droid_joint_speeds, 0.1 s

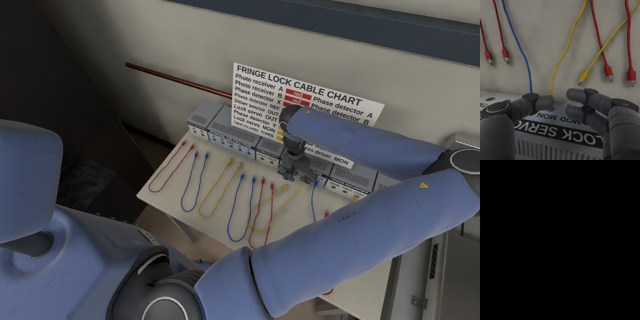R joints 109 43 -122 120 -76 -2 73, 657 -295 76, 4 -17 -99, 0 99 -17, 17, tips 0 -20 158, 15 19 160, -15 20 160. Torso joints 747. Base. Camera 135 -369 1001, 45 31 -84, 47 -88 -7

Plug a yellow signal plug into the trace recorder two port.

[-0.06, 0.09, 0.10, 0.04, 0.07, 0.08, 0.53, 0.89, 0.000, 0.000, 0.000, 0.000, 0.000, 0.000, 0.000, 0.000, 0.000, 0.000, 0.000, 0.000, 0.00]
